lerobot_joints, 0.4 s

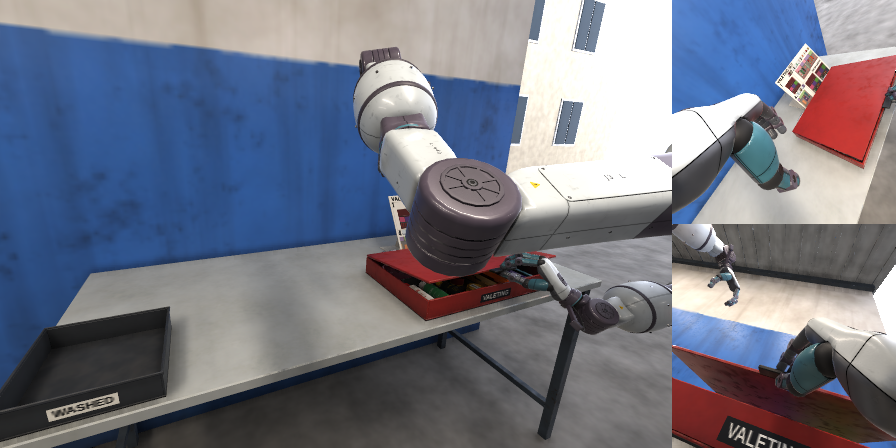R joints 41 37 -80 118 -98 -62 118, 508 77 950, 88 45 -17, 18 1 98, 4, tips 22 46 154, 30 71 154, 6 70 154. L joints 71 76 -22 102 97 -86 -12, 617 489 1272, -1 -1 -100, -82 58 0, 76, tips 21 -10 153, 30 -106 155, 6 -106 155. Torso joints 507. Base. Camera -117 974 1361, 87 -40 -28, -41 -91 2
{"right_j1.pos": 40.6, "right_j2.pos": 36.7, "right_j3.pos": -80.4, "right_j4.pos": 117.6, "right_j5.pos": -97.6, "right_j6.pos": -61.7, "right_j7.pos": 117.7, "right_grip.pos": 3, "right_thumb_x.pos": 21.6, "right_thumb_y.pos": 46.2, "right_thumb_z.pos": 153.5, "right_index_x.pos": 30.1, "right_index_y.pos": 70.9, "right_index_z.pos": 153.9, "right_middle_x.pos": 5.9, "right_middle_y.pos": 70.5, "right_middle_z.pos": 154.4, "left_j1.pos": 71.2, "left_j2.pos": 75.8, "left_j3.pos": -21.9, "left_j4.pos": 102.3, "left_j5.pos": 96.6, "left_j6.pos": -86.0, "left_j7.pos": -12.2, "left_grip.pos": 64, "left_thumb_x.pos": 21.0, "left_thumb_y.pos": -9.6, "left_thumb_z.pos": 153.4, "left_index_x.pos": 29.9, "left_index_y.pos": -106.1, "left_index_z.pos": 154.7, "left_middle_x.pos": 5.8, "left_middle_y.pos": -106.5, "left_middle_z.pos": 154.7, "t1.pos": 507.0, "forward.pos": 0.0, "left.pos": 0.0, "turn_left.pos": 0.0}

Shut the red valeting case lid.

{"right_j1.pos": 40.7, "right_j2.pos": 36.7, "right_j3.pos": -80.5, "right_j4.pos": 116.9, "right_j5.pos": -98.5, "right_j6.pos": -62.0, "right_j7.pos": 118.6, "right_grip.pos": 0, "right_thumb_x.pos": 22.4, "right_thumb_y.pos": 55.6, "right_thumb_z.pos": 150.2, "right_index_x.pos": 30.1, "right_index_y.pos": 69.5, "right_index_z.pos": 153.6, "right_middle_x.pos": 6.3, "right_middle_y.pos": 66.0, "right_middle_z.pos": 152.8, "left_j1.pos": 71.2, "left_j2.pos": 75.7, "left_j3.pos": -21.9, "left_j4.pos": 102.3, "left_j5.pos": 96.5, "left_j6.pos": -86.0, "left_j7.pos": -12.2, "left_grip.pos": 64, "left_thumb_x.pos": 21.0, "left_thumb_y.pos": -9.3, "left_thumb_z.pos": 153.4, "left_index_x.pos": 29.8, "left_index_y.pos": -106.6, "left_index_z.pos": 154.6, "left_middle_x.pos": 5.8, "left_middle_y.pos": -106.7, "left_middle_z.pos": 154.8, "t1.pos": 507.0, "forward.pos": -0.1, "left.pos": 0.2, "turn_left.pos": 0.0}
